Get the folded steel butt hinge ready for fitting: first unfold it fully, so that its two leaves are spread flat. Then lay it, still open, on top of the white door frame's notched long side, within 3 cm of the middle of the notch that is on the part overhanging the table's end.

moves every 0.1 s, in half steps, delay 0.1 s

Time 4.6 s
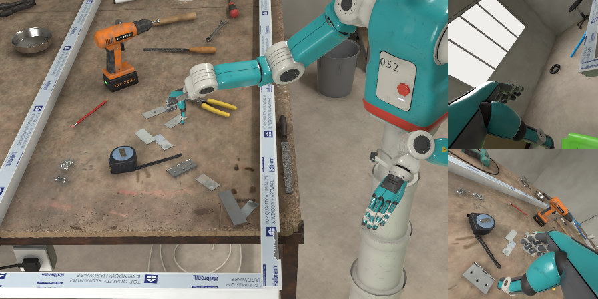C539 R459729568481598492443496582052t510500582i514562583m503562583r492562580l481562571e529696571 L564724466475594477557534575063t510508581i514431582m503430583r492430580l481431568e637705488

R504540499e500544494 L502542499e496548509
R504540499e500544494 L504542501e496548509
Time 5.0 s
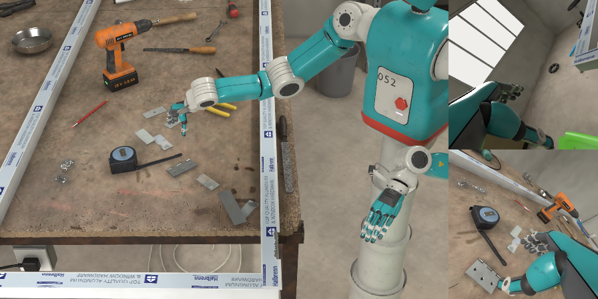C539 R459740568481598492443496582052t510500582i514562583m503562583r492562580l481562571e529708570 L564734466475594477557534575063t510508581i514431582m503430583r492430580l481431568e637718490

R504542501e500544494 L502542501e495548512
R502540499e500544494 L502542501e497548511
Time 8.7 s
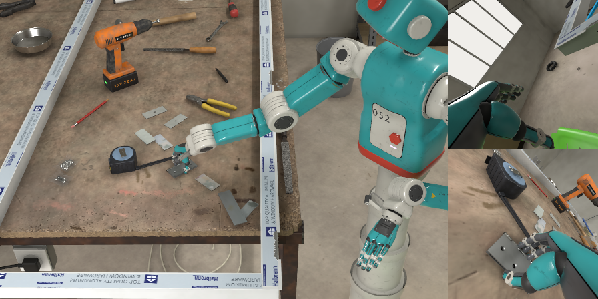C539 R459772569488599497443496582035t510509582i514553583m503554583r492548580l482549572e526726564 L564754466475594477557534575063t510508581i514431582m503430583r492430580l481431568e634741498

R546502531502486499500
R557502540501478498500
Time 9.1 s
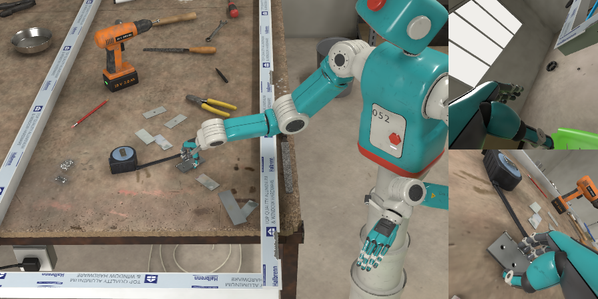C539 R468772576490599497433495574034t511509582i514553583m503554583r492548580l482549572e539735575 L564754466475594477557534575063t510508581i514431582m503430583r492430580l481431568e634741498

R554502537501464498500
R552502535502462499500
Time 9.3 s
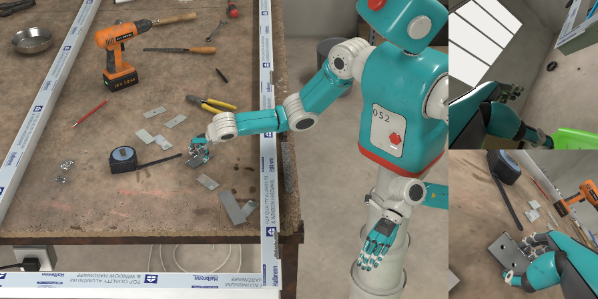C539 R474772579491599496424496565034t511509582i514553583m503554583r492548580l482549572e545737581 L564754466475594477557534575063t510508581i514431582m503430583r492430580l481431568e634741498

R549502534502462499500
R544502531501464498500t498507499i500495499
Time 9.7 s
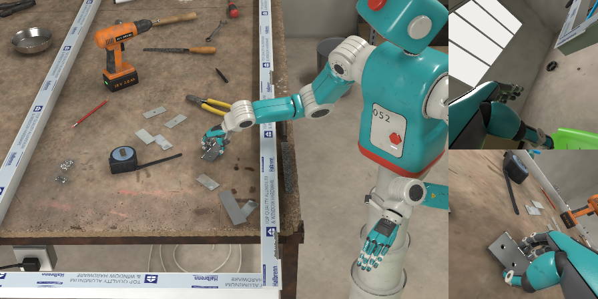C539 R483772586493600495410496544034t510510582i514553583m503554583r492548580l482549572e554735592 L564754466475594477557534575063t510508581i514431582m503430583r492430580l481431568e634741498

R502496501488498472500
R502496501485500469500
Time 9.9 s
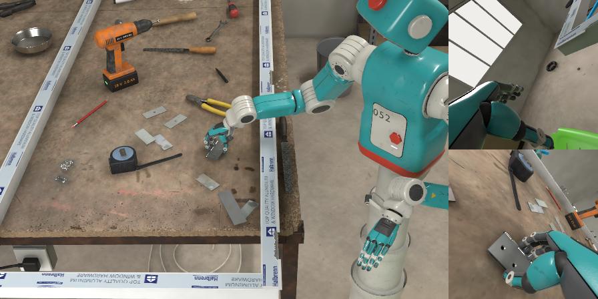C539 R484771586502600491410506543034t509509582i514553582m503555583r492549580l482549572e551733592 L564754466475594477557534575063t510508581i514431582m503430583r492430580l481431568e634741498

R502496501484500467500
R504496501484500465500
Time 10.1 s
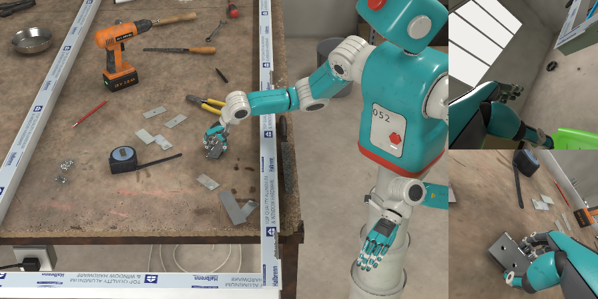C539 R484771586513598486411518542034t509509582i514553582m503554582r492549580l482549572e547732593 L564754466475594477557534575063t510508581i514431582m503430583r492430580l481431568e634741498

R504496499484500465500
R504496499484500465500t501507500
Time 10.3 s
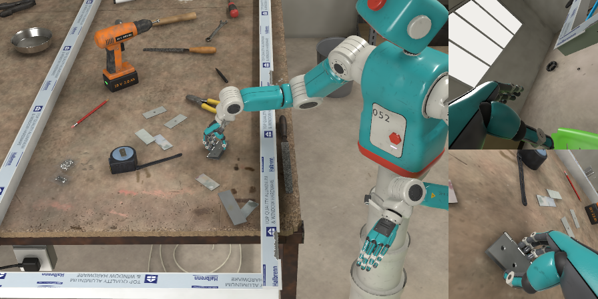C539 R484770586525595480414532541034t509509582i514552582m503554582r492549581l482549572e543729592 L564754466475594477557534575063t510508581i514431582m503430583r492430580l481431568e634741498

R502496499484498467500
R502496501483498468500
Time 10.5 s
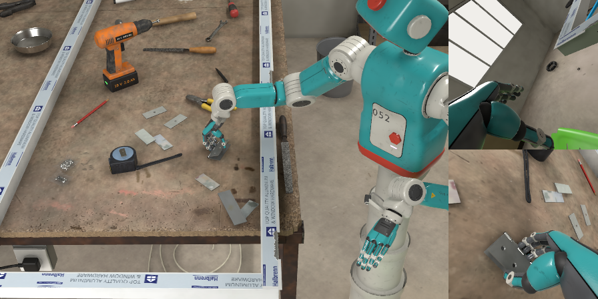C539 R484769586537589475419544539033t509509582i514552582m503553582r492549580l482549572e538727591 L564754466475594477557534575063t510508581i514431582m503430583r492430580l481431568e634741498

R502496501484500465500t501508499i499498500
R502496499484500467500
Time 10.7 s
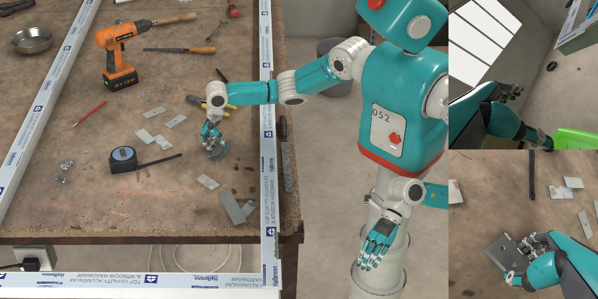C539 R484769586547583470425556535033t510510582i514551582m503553582r492548580l482549572e533724589 L564754466475594477557534575063t510508581i514431582m503430583r492430580l481431568e634741498

R504498499490500480500
hold
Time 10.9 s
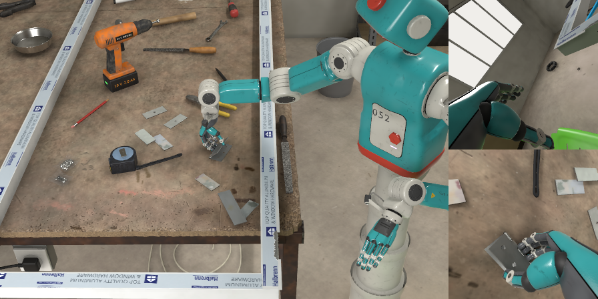C539 R484768586556575465431566532032t510511582i513551582m502553583r492548580l482549572e529721587 L564754466475594477557534575063t510508581i514431582m503430583r492430580l481431568e634741498

hold
hold
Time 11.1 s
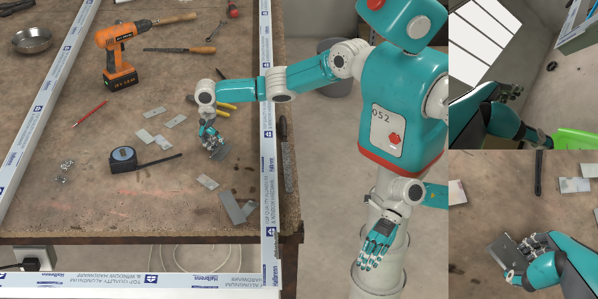C539 R484768586557575465432566532032t510511582i513551582m503553583r492548580l482549572e529721587 L564754466475594477557534575063t510508581i514431582m503430583r492430580l481431568e634741498

R513492496504500507500t500503500i500499500m500499500
R523486492506500515500t500499500i500499500m499500500
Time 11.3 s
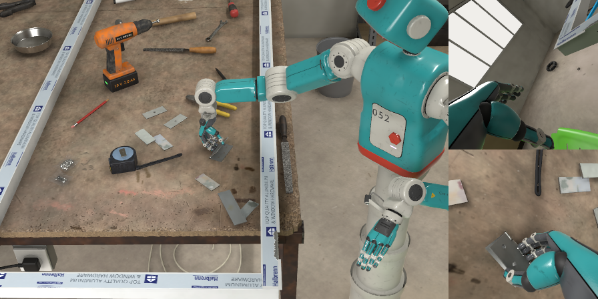C539 R485768585555576466431565532031t510512582i513551582m503553583r492548580l482549572e531722588 L564754466475594477557534575063t510508581i514431582m503430583r492430580l481431568e634741498

R524490491511500524500t500497500i500503500m500502500r500502500l500502500
R519496493515500531500t500492500i500506500m500506500r500508500l500506500e553524525
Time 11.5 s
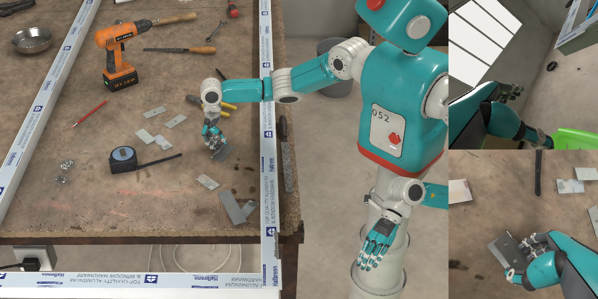C539 R487767585549581469426558535032t510511582i513551582m502554583r492548580l482550572e537726591 L564754466475594477557534575063t510508581i514431582m503430583r492430580l481431568e634741498

R511502495517500537500t500485500i500514501m501514500r500517500l500514498
R504506499517500537500i500512501m500513500
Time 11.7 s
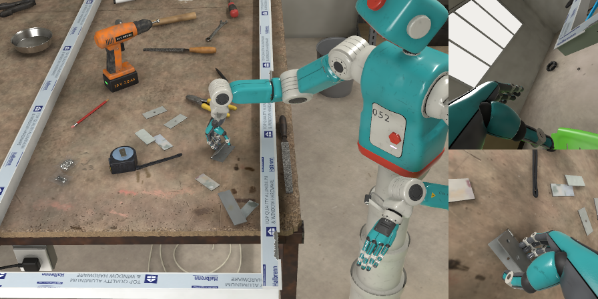C539 R487767584541587473421549537040t510507582i513555582m502557583r492553581l482554572e540727593 L564754466475594477557534575063t510508581i514431582m503430583r492430580l481431568e634741498

R501508502516500535500m500506500r500510499
R497508503516500535500l500504498
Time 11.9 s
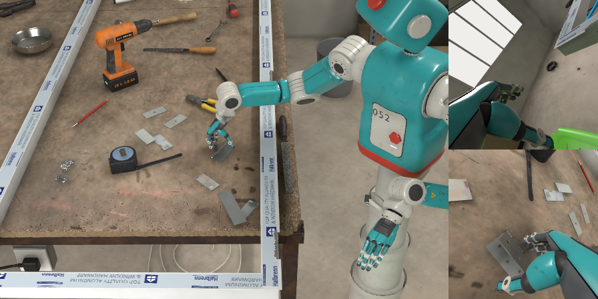C539 R487769584526595480414532540060t510496582i513566583m502567583r492565580l482563570e546730594 L564754466475594477557534575063t510508581i514431582m503430583r492430580l481431568e634741498

R495508504517500537500r500501500
R493508504517500537500
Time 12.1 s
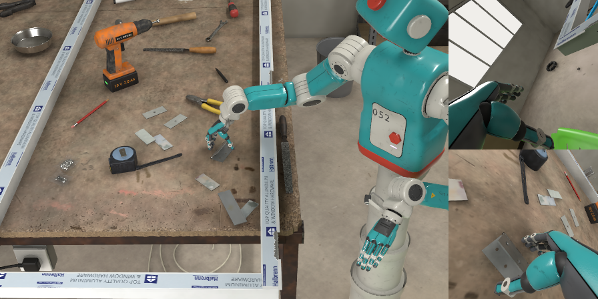C539 R486770585513598486411517542060t510496582i513566583m502566583r492566580l482564570e550732594 L564754466475594477557534575063t510508581i514431582m503430583r492430580l481431568e634741498

R495504504517500537500
R497500503517500537500
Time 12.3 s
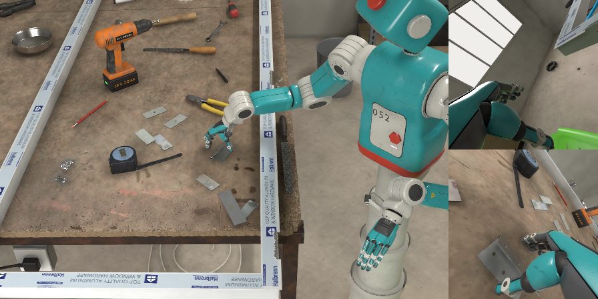C539 R484770586499600492409503542060t510496582i513566583m502566583r492566580l482564570e554733594 L564754466475594477557534575063t510508581i514431582m503430583r492430580l481431568e634741498

R499494502516500535500
R499490502516500535500
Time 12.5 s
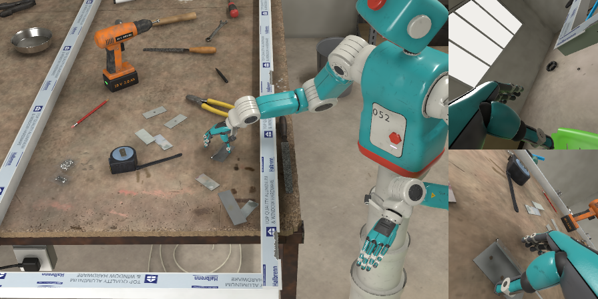C539 R484770586486599498410488542060t510496582i513566583m502566583r492566580l482564570e557735593 L564754466475594477557534575063t510508581i514431582m503430583r492430580l481431568e634741498

R499490502516500533500
R498492501513500530500
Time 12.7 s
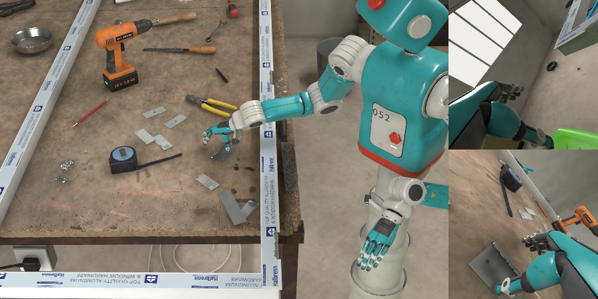C539 R483769587474597504412475541060t510496582i513566583m502566583r492566580l482564570e560736591 L564754466475594477557534575063t510508581i514431582m503430583r492430580l481431568e634741498

R498494501510500522500
R499496502506502515500
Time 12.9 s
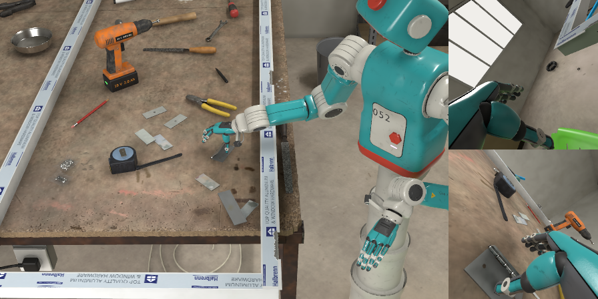C539 R482768587466594508415466540060t510496582i513566583m502566583r492566580l482564570e562738589 L564754466475594477557534575063t510508581i514431582m503430583r492430580l481431568e634741498

R499502502
R501506502
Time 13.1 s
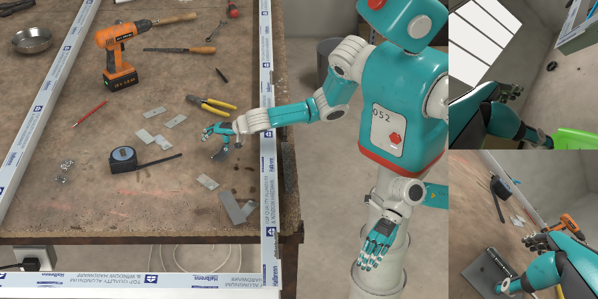C539 R482768587463593509416463540061t510495582i513566583m502566583r492566580l482564570e562738588 L564754466475594477557534575063t510508581i514431582m503430583r492430580l481431568e634741498

R499510502495500489500
R495514504489500474500
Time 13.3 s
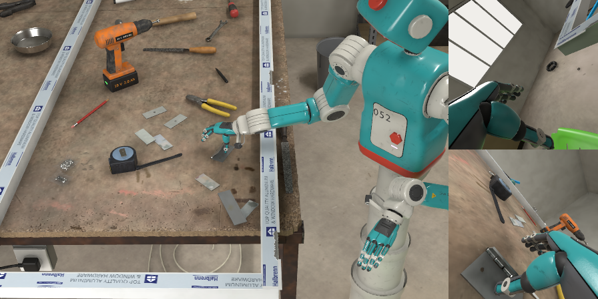C539 R482768587466594508415466541060t510496582i513566583m502566583r492566580l482564570e561738589 L564754466475594477557534575063t510508581i514431582m503430583r492430580l481431568e634741498

R493516506486500466500
R493516506484498467500
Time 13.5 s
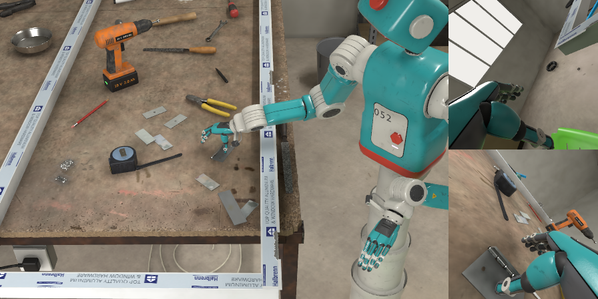C539 R481770587477597503412478542060t510496582i513566583m502566583r492566580l482564570e557736591 L564754466475594477557534575063t510508581i514431582m503430583r492430580l481431568e634741498

R495516505484498467500
R497514505487500470500e465480514
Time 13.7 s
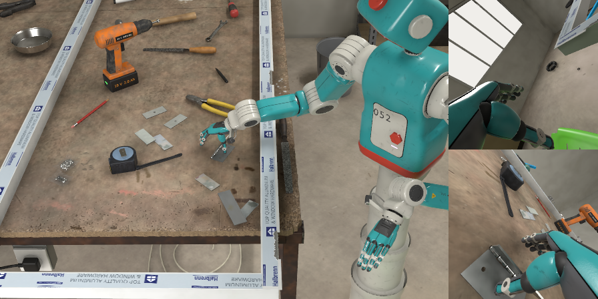C539 R481771587489599497410491542061t510495582i513566583m502566583r492566580l482564570e553734592 L564754466475594477557534575063t510508581i514431582m503430583r492430580l481431568e634741498

R501502502498500494500
R504490501507500519500
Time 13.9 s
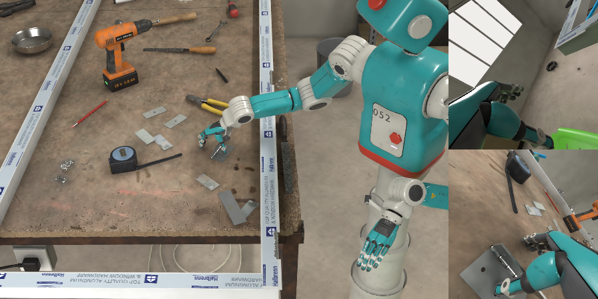C539 R480772587495600495410498543061t510495582i513566583m502566583r492566580l482564570e552733593 L564754466475594477557534575063t510508581i514431582m503430583r492430580l481431568e634741498

R504484501513500532500t500502501
R501486502516500533500
